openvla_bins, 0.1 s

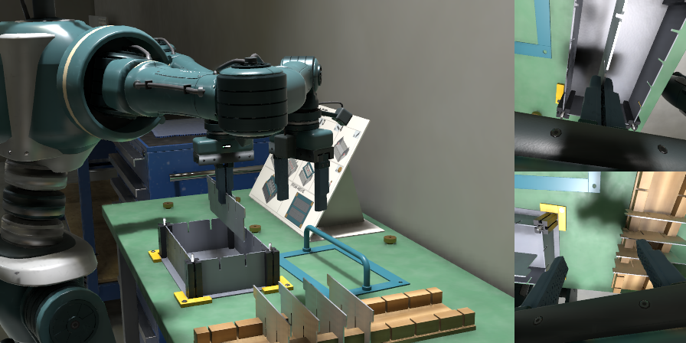R 75 45 1235, 3 97 23, 64 16 -75, 84. L -64 50 1442, 3 97 23, -95 10 -31, 2. Base. Camera 529, -3 -97 -23

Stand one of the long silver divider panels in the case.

128 128 128 128 128 128 194 128 133 130 128 128 128 0 128 128 128
